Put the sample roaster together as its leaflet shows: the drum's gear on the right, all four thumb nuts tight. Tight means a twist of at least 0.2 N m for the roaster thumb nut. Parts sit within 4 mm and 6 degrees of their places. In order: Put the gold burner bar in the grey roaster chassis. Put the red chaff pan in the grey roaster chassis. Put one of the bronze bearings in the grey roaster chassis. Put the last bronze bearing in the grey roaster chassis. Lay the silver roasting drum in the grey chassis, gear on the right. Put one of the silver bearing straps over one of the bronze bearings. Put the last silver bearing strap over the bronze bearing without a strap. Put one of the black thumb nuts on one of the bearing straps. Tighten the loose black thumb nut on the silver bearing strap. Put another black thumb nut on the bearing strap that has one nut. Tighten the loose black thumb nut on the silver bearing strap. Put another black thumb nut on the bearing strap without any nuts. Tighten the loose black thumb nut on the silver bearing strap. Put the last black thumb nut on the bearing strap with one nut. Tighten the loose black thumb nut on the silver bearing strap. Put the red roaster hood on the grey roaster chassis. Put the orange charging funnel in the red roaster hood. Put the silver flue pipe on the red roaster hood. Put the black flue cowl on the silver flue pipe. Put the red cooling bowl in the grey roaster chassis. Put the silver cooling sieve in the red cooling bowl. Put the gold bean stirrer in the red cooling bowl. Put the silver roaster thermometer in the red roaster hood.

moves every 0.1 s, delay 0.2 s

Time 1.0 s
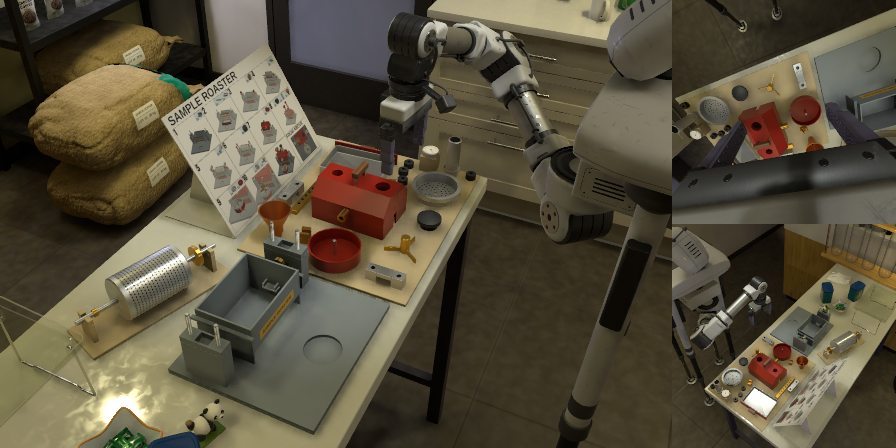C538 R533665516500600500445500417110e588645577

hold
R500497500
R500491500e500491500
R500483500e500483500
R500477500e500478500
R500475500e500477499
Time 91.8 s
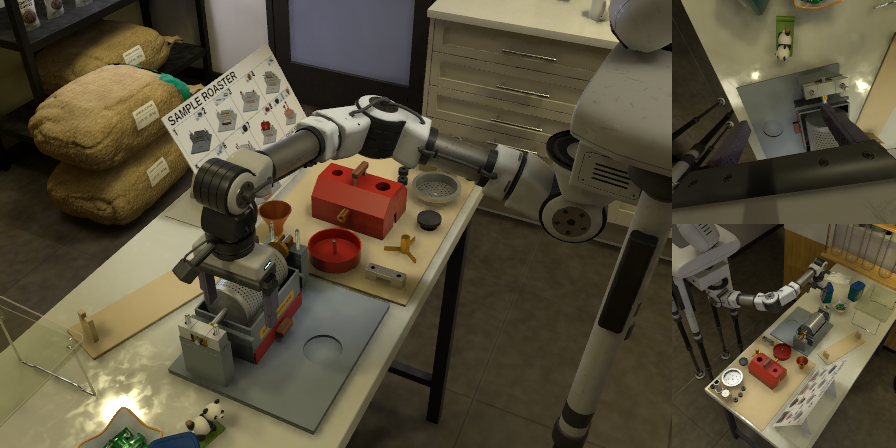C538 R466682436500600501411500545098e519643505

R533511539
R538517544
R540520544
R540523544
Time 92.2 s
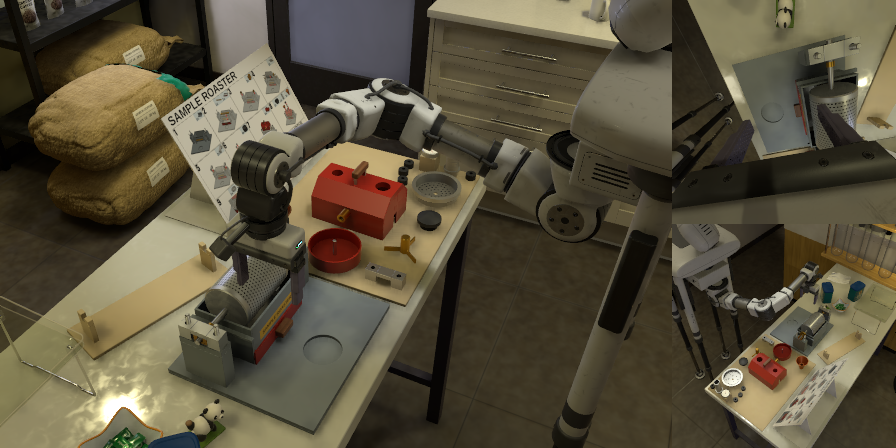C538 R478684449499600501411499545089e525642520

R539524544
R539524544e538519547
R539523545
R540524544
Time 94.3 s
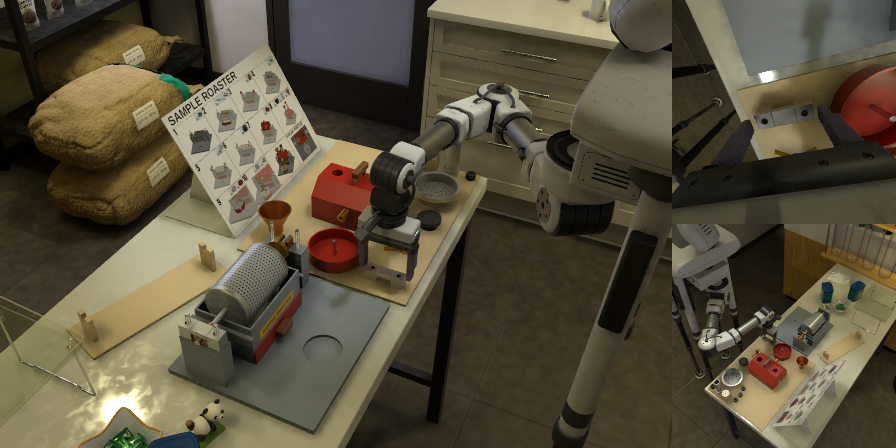C538 R527725504500600500410500544089e588670571

R500500500
R500500500500500500460
R500500500500500500460
R500500500500500500460
R500500500500500500460
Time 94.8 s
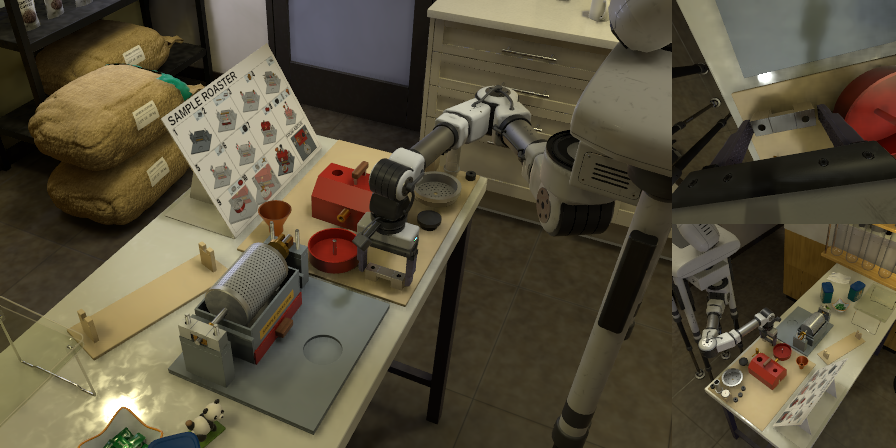C538 R527728504500600500410500544089e588671571

R500500500500500500490
R500500500500500500490
R500500500500500500490
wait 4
R500494500
R499486500
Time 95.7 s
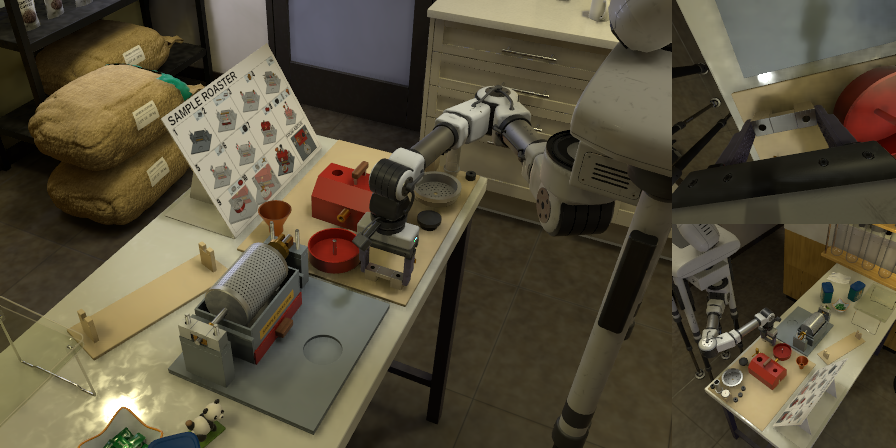C538 R527728504500600500410500544080e587671571

R497473500
R492461500
R482454500
R471452499
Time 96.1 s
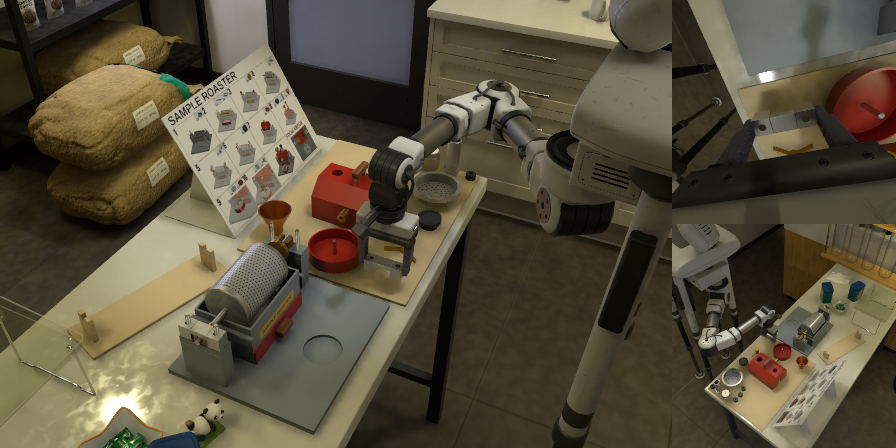C538 R526719504500600500410500544080e587668571

R462457499
R455463500e470467486
R451469500e469467483
R449473500e467477481
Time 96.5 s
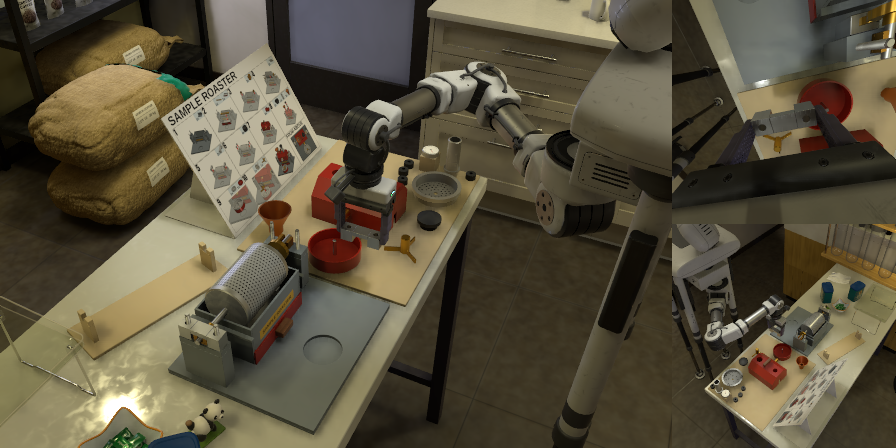C538 R512699504500600500410500544080e577657568

R448478501
R449481501
R456489501
R466499501
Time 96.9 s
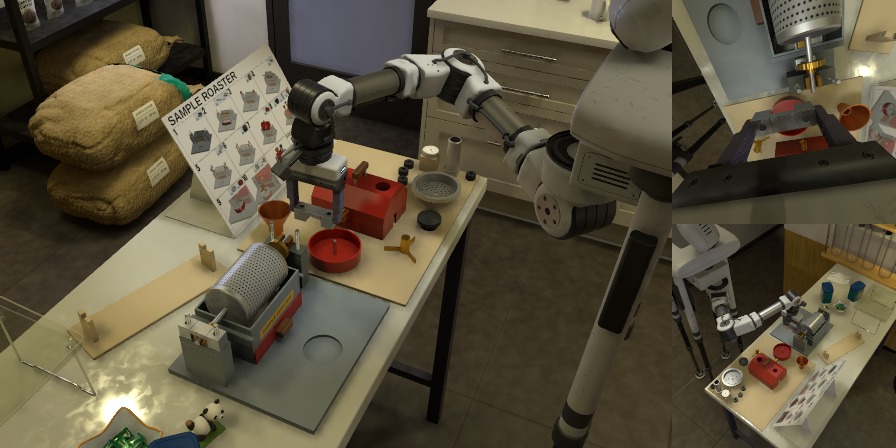C538 R490688504501600500410501544080e562646560

R480508502
R492512502
R499512501
R500510501
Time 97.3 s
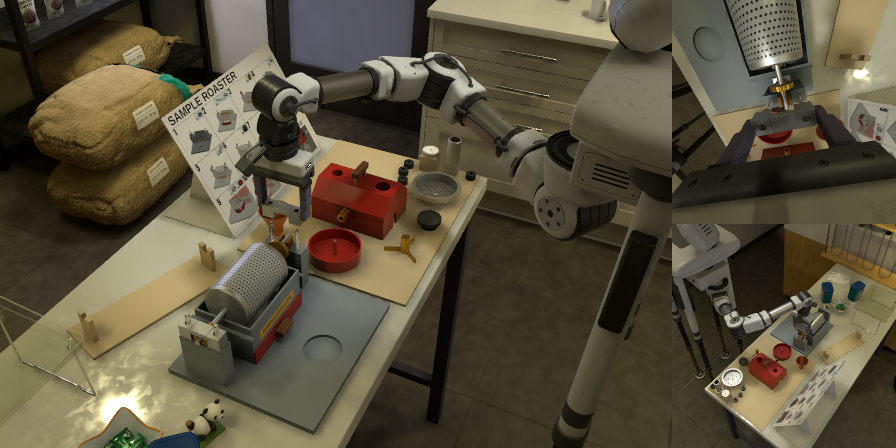C538 R478688505500600500410500544080e552645553

hold
hold
hold
R501500500
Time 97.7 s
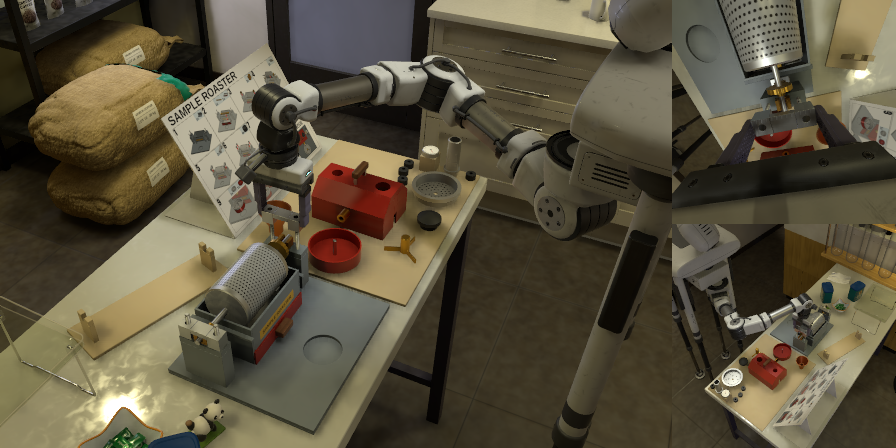C538 R477691505500600500410500544080e552647554

R500501499
R500503499
R500505499
R501506500
R501506501
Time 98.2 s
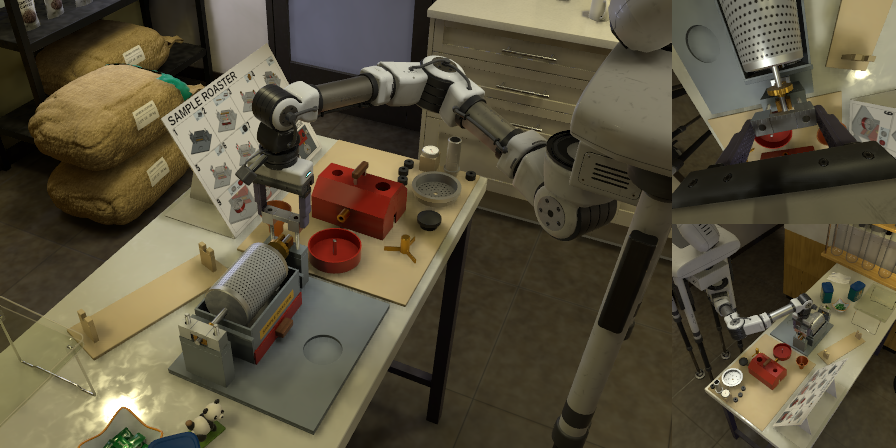C538 R477692505500600500410500544080e552647554

hold
R500501500
hold
hold
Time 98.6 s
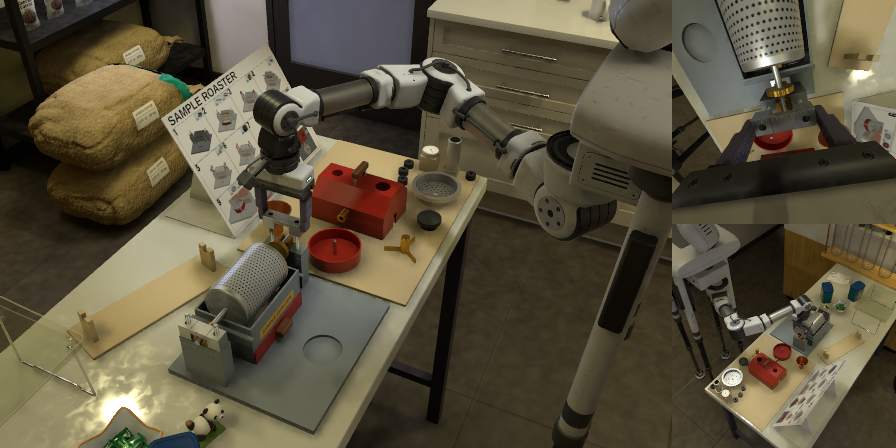C538 R478694505500600500410500544080e552648554

R500506500
R499513500
R499518500
R500519499
R501515500
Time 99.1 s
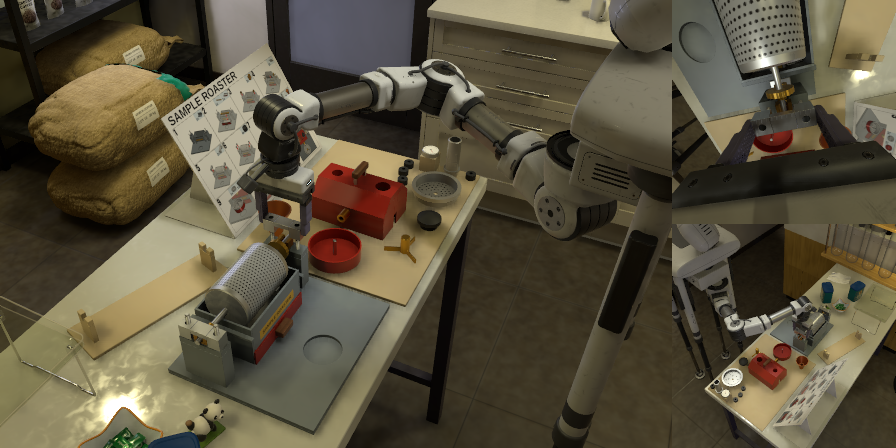C538 R478697505500600500410500544080e552650554

R501510500
R500505500
hold
hold
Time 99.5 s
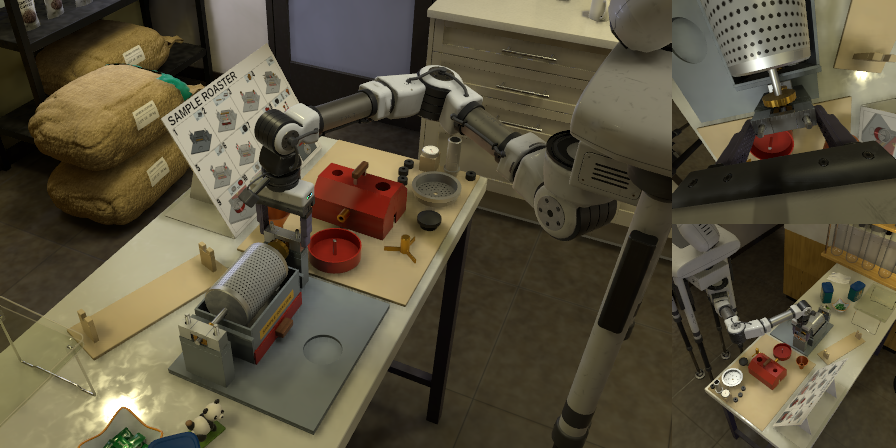C538 R478704505500600500410500544080e552653555

hold
R500500500500500500518
hold
hold
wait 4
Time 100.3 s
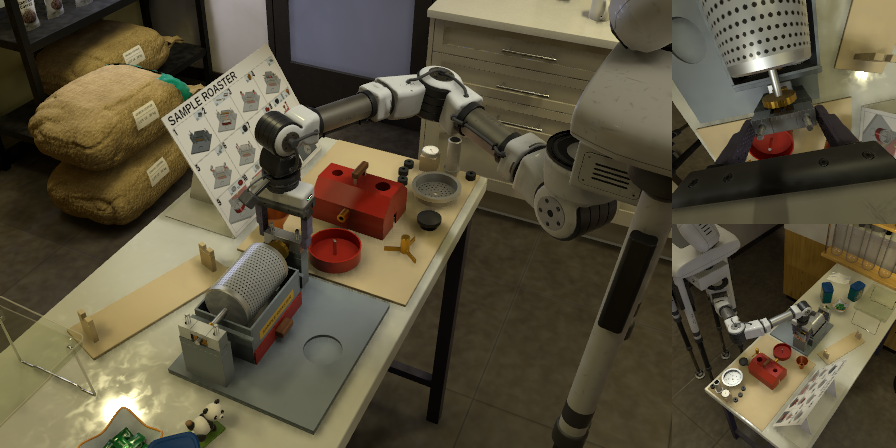C538 R478704505500600500410500544089e552653555

hold
R500494500
R501487501
R507483509
R515483520500500500460
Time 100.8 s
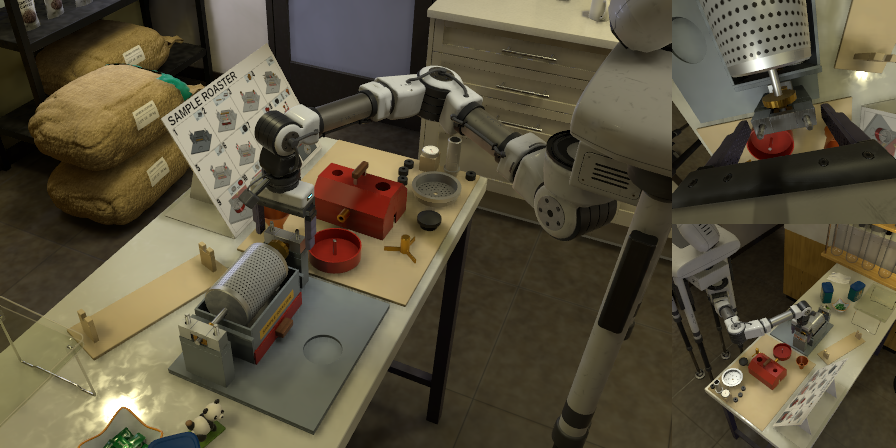C538 R478703505500600500410500544098e552652555

R524486533500499500460
R530490543499498500460
R533495548500498500500
R535498549500498500460
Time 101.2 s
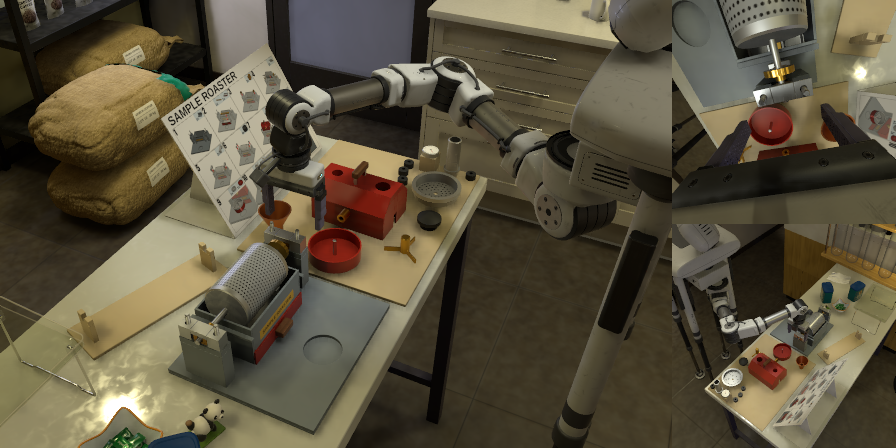C538 R484696513500600500410500544098e561649560

R535500550500498499460e547509517
R535499551500498499473e548505513
R535499551500497499500e551491508
R535498551e549489504
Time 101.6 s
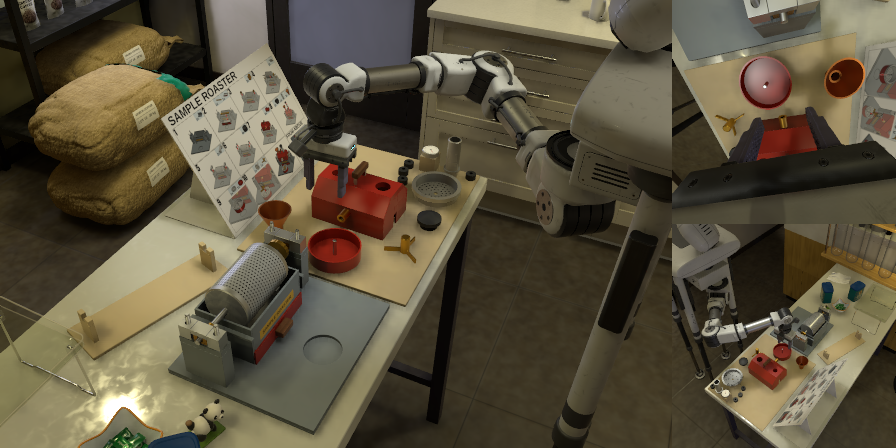C538 R499695534499600500409499541052e582651568

R536497551500498500500
R536498552500498500500
R535502553501498500500
R534507552501498499500
